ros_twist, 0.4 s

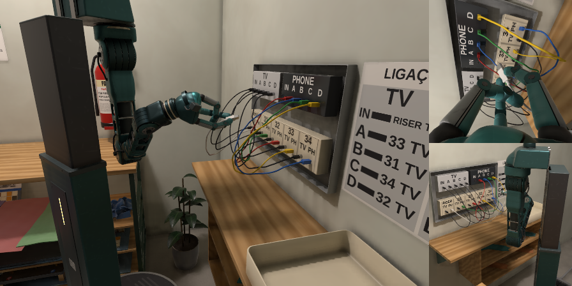R 191 -386 343, 76 -60 -23, 3 40 -92, 24, tips 0 30 106, 14 8 154, -13 8 154. Base. Camera -421 -826 493, 75 60 -30, 63 -78 1

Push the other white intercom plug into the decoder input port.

twist: {linear: {x: 0.222, y: 0.024, z: 0.091}, angular: {x: -0.19, y: 0.63, z: 0.66}}
gripper: {position: 0.009}
thumb: {thumb_x: 0.000, thumb_y: 0.000, thumb_z: 0.000}
index: {index_x: 0.000, index_y: 0.000, index_z: 0.000}
middle: {middle_x: 0.000, middle_y: 0.000, middle_z: 0.000}
cmd_vel: {linear: {x: 0.000, y: 0.000}, angular: {z: 0.000}}
